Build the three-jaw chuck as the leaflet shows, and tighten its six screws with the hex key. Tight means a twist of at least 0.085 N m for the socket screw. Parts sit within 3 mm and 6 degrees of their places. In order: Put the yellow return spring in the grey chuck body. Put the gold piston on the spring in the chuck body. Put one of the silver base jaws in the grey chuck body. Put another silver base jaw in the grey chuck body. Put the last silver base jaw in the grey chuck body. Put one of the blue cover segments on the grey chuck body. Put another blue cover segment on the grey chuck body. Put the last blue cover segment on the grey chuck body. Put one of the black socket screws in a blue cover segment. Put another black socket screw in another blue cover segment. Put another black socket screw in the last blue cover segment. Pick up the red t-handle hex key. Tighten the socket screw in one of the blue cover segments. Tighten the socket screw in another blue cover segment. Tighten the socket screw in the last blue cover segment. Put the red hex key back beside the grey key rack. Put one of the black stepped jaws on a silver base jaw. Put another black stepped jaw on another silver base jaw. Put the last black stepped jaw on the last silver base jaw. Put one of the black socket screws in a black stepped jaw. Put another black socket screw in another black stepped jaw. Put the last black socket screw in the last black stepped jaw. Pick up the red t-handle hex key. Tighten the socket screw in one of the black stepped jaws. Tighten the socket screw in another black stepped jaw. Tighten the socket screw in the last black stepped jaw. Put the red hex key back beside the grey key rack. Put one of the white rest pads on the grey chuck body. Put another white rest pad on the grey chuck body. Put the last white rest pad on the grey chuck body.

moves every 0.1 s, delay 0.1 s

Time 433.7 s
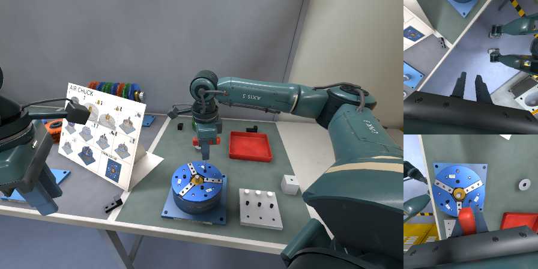C534 R500592356502600501471500596018e571542337 L436565297500600500537500407022e393500235 E463534

R500500500500449500500e503499499
R500501500500468500500
R500503500
R500504500500498500500
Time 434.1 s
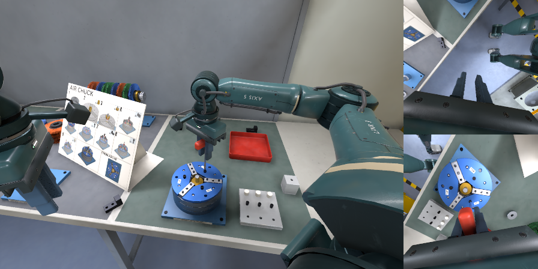C534 R500592356501600501429500571018e572541337 L436565297500600500537500407022e393500235 E463534

R500504500
hold
hold
hold
R500501500500523500500
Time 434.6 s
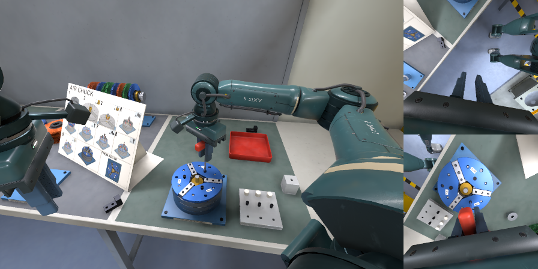C534 R500593356501600501429500571018e572542337 L436565297500600500537500407022e393500235 E463534

R500501501500546500500
R500501501500557500500
R500501501500557500500e498499501
R500501501501557500500
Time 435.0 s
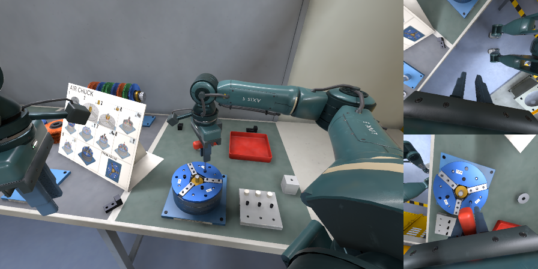C534 R500593356502600500485500599018e571542337 L436565297500600500537500407022e393500235 E463534

R500500501501554500500
R500500501501542500500
R500500501500528500500
R500500500500489500500
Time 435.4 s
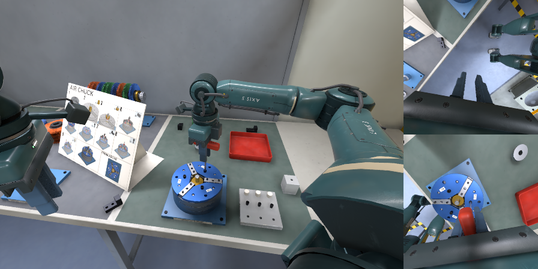C534 R500594356503600499549499587018e571542337 L436565297500600500537500407022e393500235 E463534

hold
hold
hold
hold
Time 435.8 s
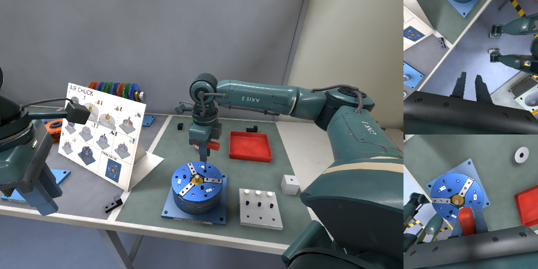C534 R500594356503600499537500593018e571543337 L436565297500600500537500407022e393500235 E463534

R500500500500496500500
R500499500500492500500
R500493500500494500500
R500486500500496500500
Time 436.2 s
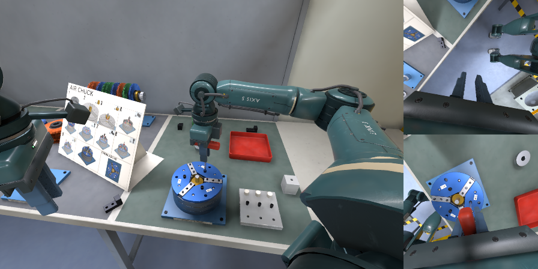C534 R500594356503600499531500595018e571543337 L436565297500600500537500407022e393500235 E463534

R499480499500490500500
R497482497500481500500
R494492497500472500500
R493499497499465501500
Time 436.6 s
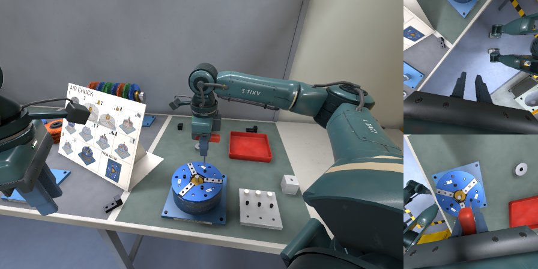C534 R499587356502600500505500600018e570541338 L436565297500600500537500407022e393500235 E463534

R493502497499462501500
R493502497500461501500e496498502
R493501497501460501500e495496502
R493500496501459501500
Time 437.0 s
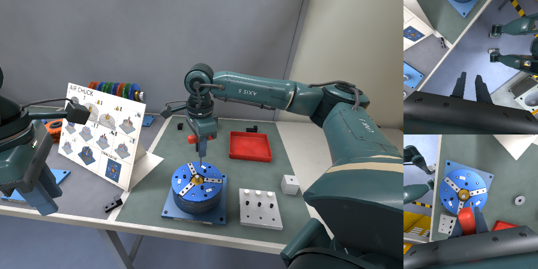C534 R496587355501600500457501590018e569541338 L436565297500600500537500407022e393500235 E463534

R493500496500460500500
R493500496500460500500
R492499497500460500500
R492498497501460501500
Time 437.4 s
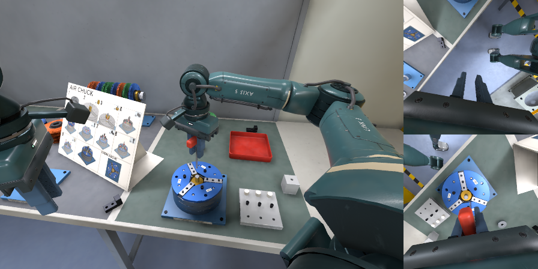C534 R493587353500600500411500545018e566541339 L436565297500600500537500407022e393500235 E463534

R493498497501460501500
R493499496501460500500
R492499496501460500500
R492499496501460500500e495497502
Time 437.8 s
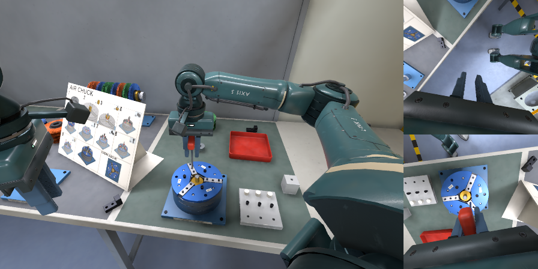C534 R490587352499600501400499495018e565541340 L436565297500600500537500407022e393500235 E463534

R493499497501461500500
R493499497502463500500
R493499497502466501500
R493500497501469501500
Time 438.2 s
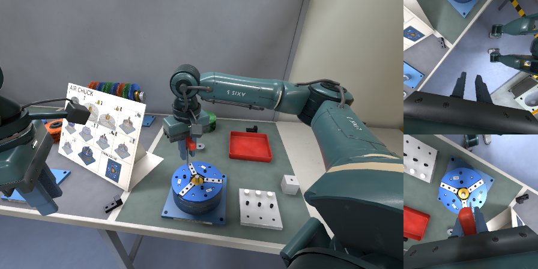C534 R487587350498600502418499443018e562541341 L436565297500600500537500407022e393500235 E463534

R495502497501477500500
R497503498501486500500
R499502499500493500500
R500501500
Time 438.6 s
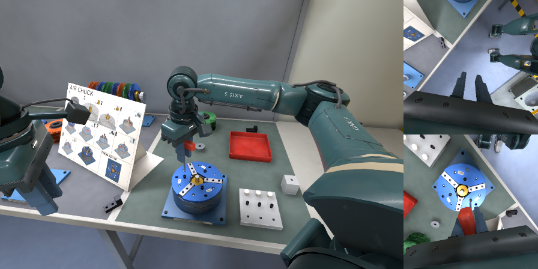C534 R485587349497600502438499422018e561541341 L436565297500600500537500407022e393500235 E463534

hold
hold
R499504500500501500500
R499508501500502499500
R499510501
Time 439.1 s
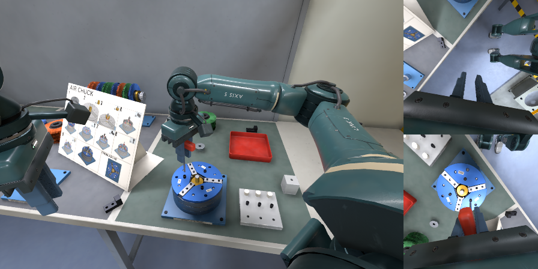C534 R485589349497600501438499422018e561542341 L436565297500600500537500407022e393500235 E463534

R498509501
R499508500501501500500
R499508500
R500505500
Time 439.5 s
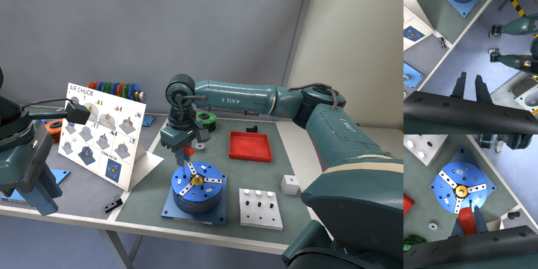C534 R484593349498600502437500423018e560544341 L436565297500600500537500407022e393500235 E463534

hold
R500502500
hold
R500502500500504500500
R500502500500523500500
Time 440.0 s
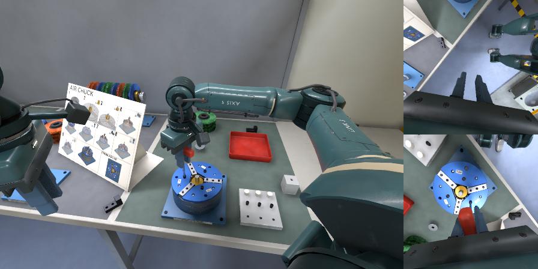C534 R484593350498600502436500423018e560544341 L436565297500600500537500407022e393500235 E463534

R499502500500545500500
R499502500500556500500e496499501
R498502500500559500500
R498502500500560501500
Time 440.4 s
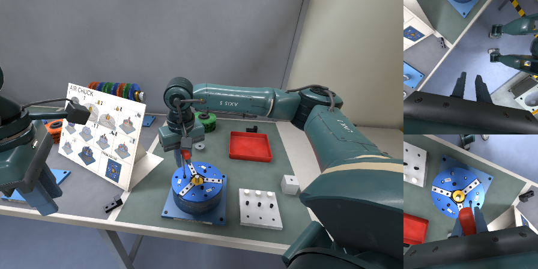C534 R484593349500600504406501465018e559544342 L436565297500600500537500407022e393500235 E463534

R498502500500559501500
R498502501500559501500
R498502501500559500500e496500501
R498501501501559500500
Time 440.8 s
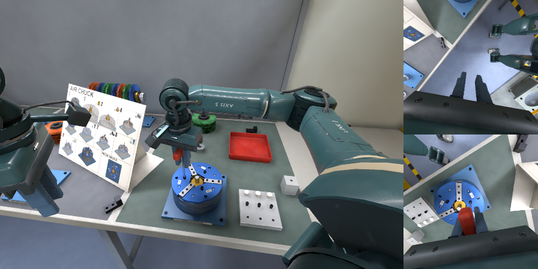C534 R483594350504600503418502557018e556545342 L436566297500600500537500407022e393500236 E463534

R498501501501559501500
R499501502501558501500
R499501502501559501500
R499501502501559501500e501500500
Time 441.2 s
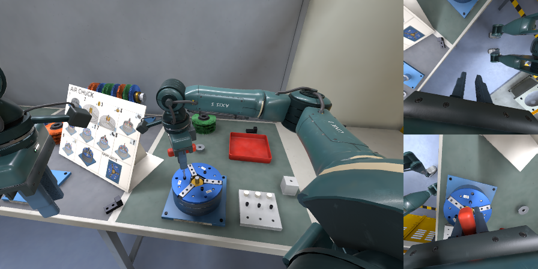C534 R483595350506600501478501598018e554546342 L436566297500600500537500407022e393501236 E463534

R499501502501560501500
R500501502501558501500
R500501502501559500500
R500501501501559500500
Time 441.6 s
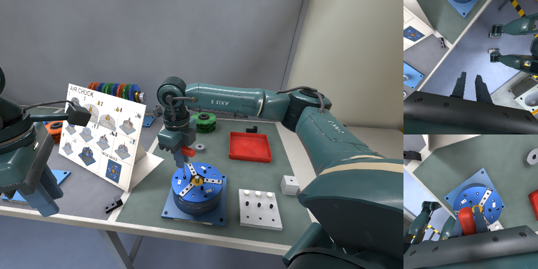C534 R484594350505600496567499575018e555546342 L436566297500600500537500407022e393500235 E463534

R500501501501560500500
R501501501501559501500e506498499
R501501501501558501500
R501501500501559500500
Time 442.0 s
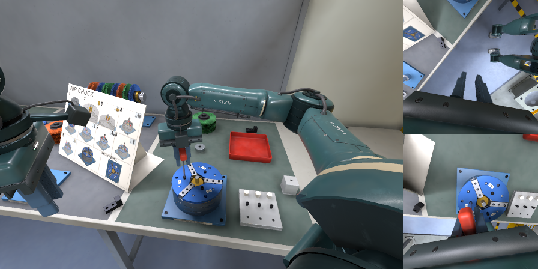C534 R484594350502600495600498509018e556546342 L436566297500600500537500407022e393500235 E463534

R500501500500559500500
R500501500500559500500
R500500500500555500500
R500499500501535500500
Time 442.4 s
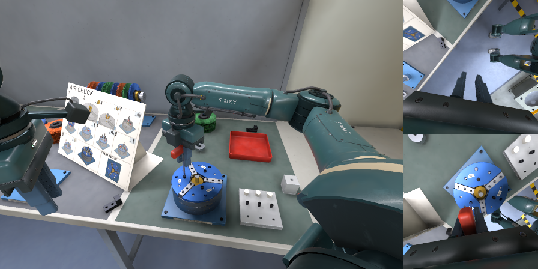C534 R484593350499600496572498431018e559545341 L436565297500600500537500407022e393500235 E463534

R500497500501513500500
R499496500
R499495500500496501500
R499496501500476501500
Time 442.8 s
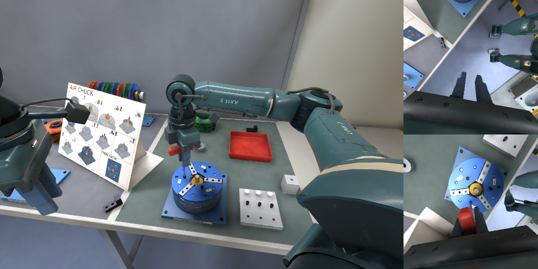C534 R484593350498600497547498412018e559545341 L436565297500600500537500407022e393500235 E463534

R500498501500454500500e497496501
R499500501500442500500
R499500501499439500500
R499500500499439500500
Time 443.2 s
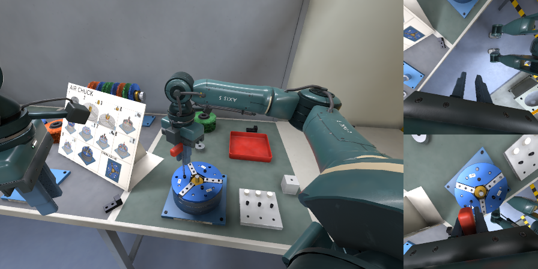C534 R484592350499600496586499450018e558544342 L436565297500600500537500407022e393500235 E463534

R499500500500439500500
R499501500500439500500
R499500500500440500500
R499500499500439500500e496496501
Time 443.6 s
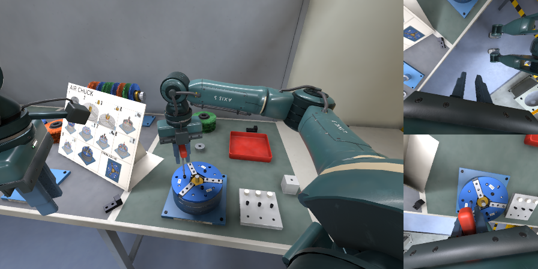C534 R484592351503600495594499535018e556545342 L436565297500600500537500407022e393500235 E463534

R499500499500439500500
R499500499500439500500
R500500499500440500500
R500500498499439500500
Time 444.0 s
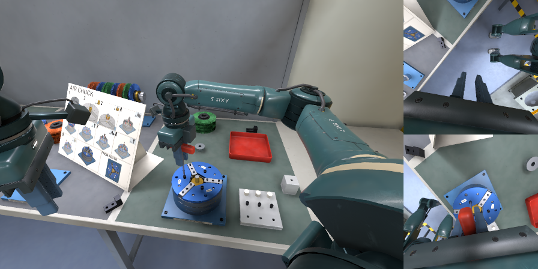C534 R483592350506600499533499594018e554544342 L436565297500600500537500407022e393500235 E463534

R500500499499439500500
R500500499499440500500
R501499499500439500500e506497499
R501499499500440500500
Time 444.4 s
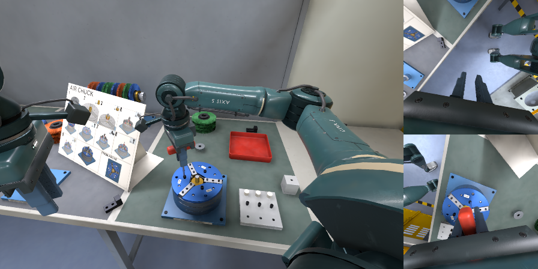C534 R483592350505600502448501585018e555544342 L436565297500600500537500407022e393500235 E463534

R501500499499440500500
R501501499499440500500
R501500500500439500500
R501499500500439500500
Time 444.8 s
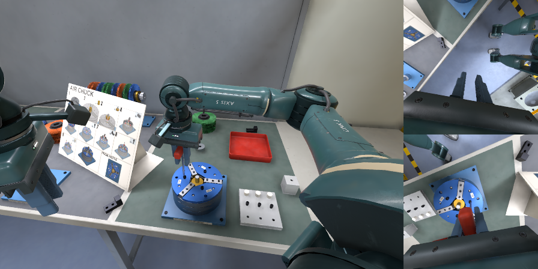C534 R484592349501600504400501503018e558544342 L436566297500600500537500407022e393500235 E463534

R501499500499439500500e505496499
R501500501499439500500
R502500501500443500500
R501502500500464500500
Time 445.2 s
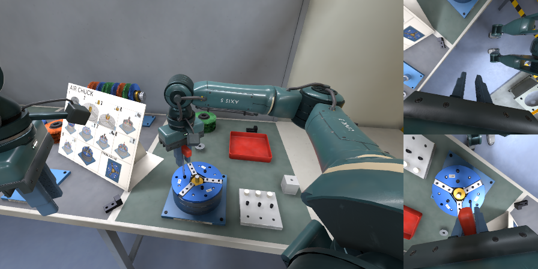C534 R484592350498600502434500425018e560543341 L436565297500600500537500407022e393500235 E463534

R500503500
R500504500500498500500
R500504500
hold
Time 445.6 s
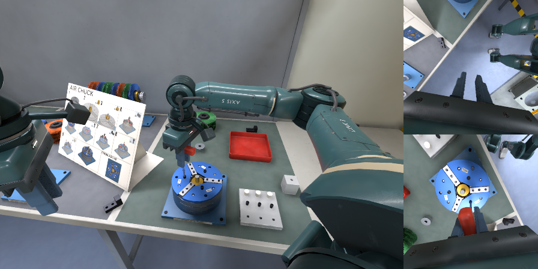C534 R484593350497600501451500413018e560544341 L436565297500600500537500407022e393500235 E463534

hold
hold
R499501500500523500500
R499501500500545500500
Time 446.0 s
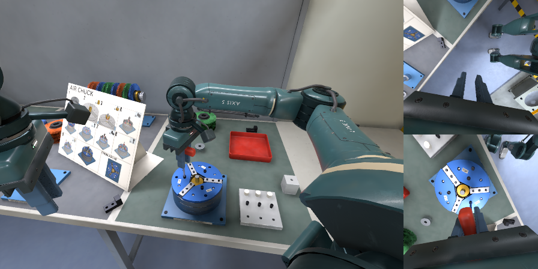C534 R484593350498600501451500413018e560544341 L436565297500600500537500407022e393500235 E463534

R498501500501555500500
R498501500501556501500
R498501500501556501500e497498501
R498501500501556501500
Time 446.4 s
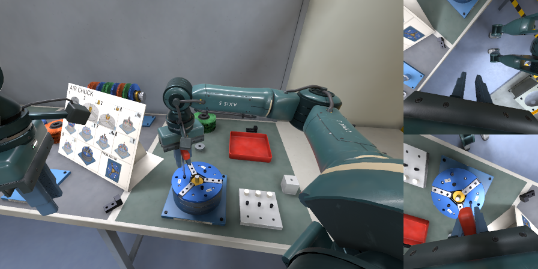C534 R484593349500600504406501466018e558544342 L436565297500600500537500407022e393500235 E463534

R498501501500557500500
R498501501500556501500
R499501501501556501500
R499501501501556501500
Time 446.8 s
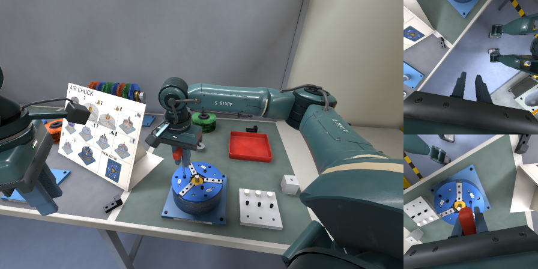C534 R484593349504600503416502554018e556544342 L436565297500600500537500407022e393500235 E463534

R499501501501556500500
R499501502501557500500
R499501502501556500500e500500500
R500501502501556501500
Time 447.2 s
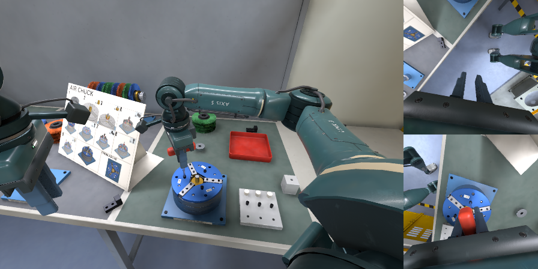C534 R483593350507600500481501598018e554545342 L436565297500600500537500407022e393500235 E463534

R500501501501557501500
R500501501501556500500
R500501501501556500500
R500501501501556500500e503498500
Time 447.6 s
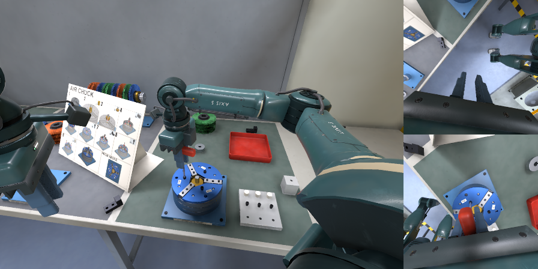C534 R483594350506600497559499581018e555547342 L436566297500600500537500407022e393500235 E463534

R500501501501556500500
R500501501501556500500
R501501501501556501500
R501501501501556501500
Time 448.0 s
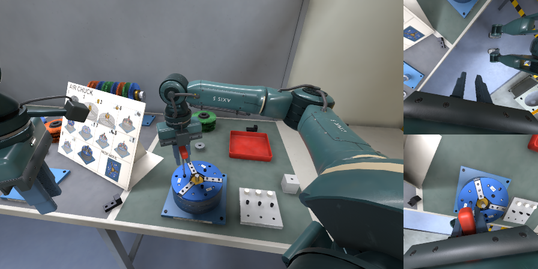C534 R484593350504600495597497522018e556544342 L436564297500600500537500407022e393500235 E463534

R501501500500556500500
R500501500500556500500
R500501499501555500500
R500500499501552500500
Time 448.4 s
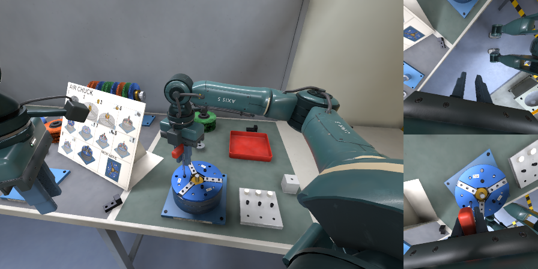C534 R484593350500600495583498444018e558545342 L436564297500600500537500407022e393500235 E463534

R500499500500533500500
R500497500500514501500
R500496500
R499495500500496500500
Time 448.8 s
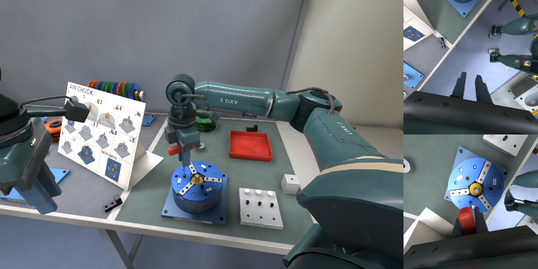C534 R484592350498600497546498411018e559546341 L436564297500600500537500407022e393500235 E463534

R499496501500475500500
R499499501500453500500e496496501
R500500501500442500500
R499500500500439500500
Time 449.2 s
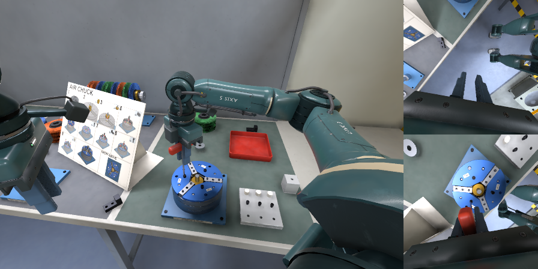C534 R484592350499600496580498440018e558545341 L436565297500600500537500407022e393500235 E463534

R499501500500439500500
R499500500500439500500
R499500500500440500500
R499499500500439500500
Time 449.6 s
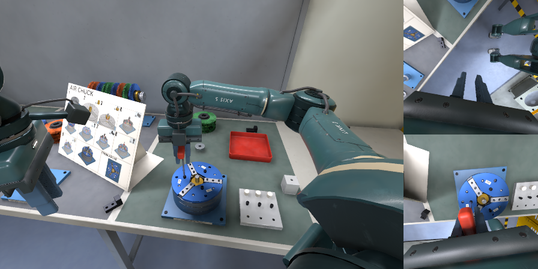C534 R484592350503600495597498523018e556546342 L436565297500600500537500407022e393500235 E463534

R499499500500439500500e497496501
R499500499499439500500
R499500499499440500500
R499500499500439500500
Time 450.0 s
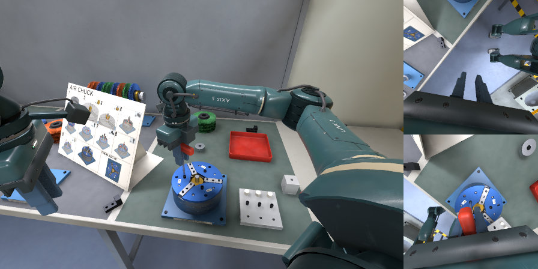C534 R483592350506600498543500590018e554545342 L436565297500600500537500407022e393500235 E463534

R500500499500440500500
R500500498500439500500
R501500499499440500500
R501500499499439500500e506497499
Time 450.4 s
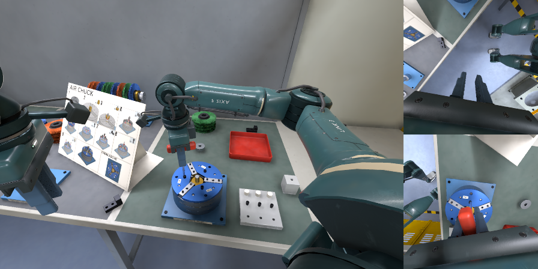C534 R483592350505600502469500595018e555545342 L436565297500600500537500407022e393500235 E463534

R501500499500440500500
R501499499500439500500
R501500499499439500500
R501500500499440500500
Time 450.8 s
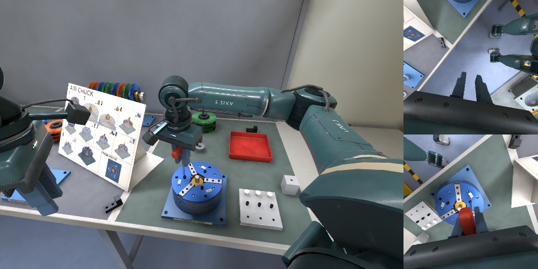C534 R484592349502600504403501526018e557544342 L436565297500600500537500407022e393500235 E463534

R501500500500439500500
R501500500500439500500e505495499
R501500501500439500500
R501500501500444500500
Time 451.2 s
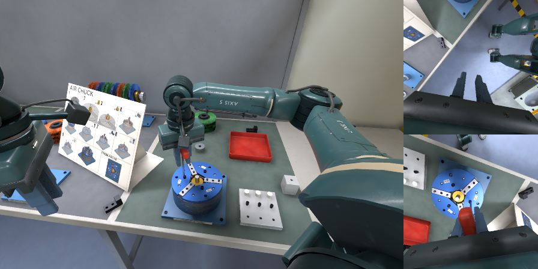C534 R484592349498600503418500442018e560543341 L436565297500600500537500407022e393500235 E463534

R501501500500463500500
R500503500
R500504500
R500504500500500500500
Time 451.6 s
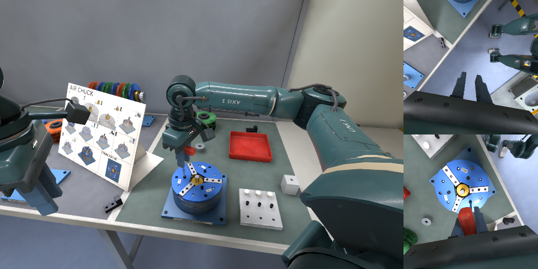C534 R484593350497600501450500413018e560544341 L436565297500600500537500407022e393500235 E463534

hold
hold
hold
R499501500500522500500
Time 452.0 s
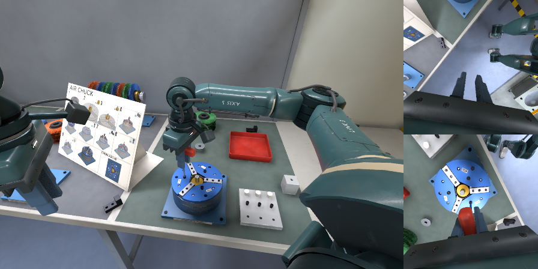C534 R484594349497600501451500413018e560544341 L436565297500600500537500407022e393500235 E463534

R499501499500545500500
R498501499500555500500
R498501500500557501500
R498501500500557501500
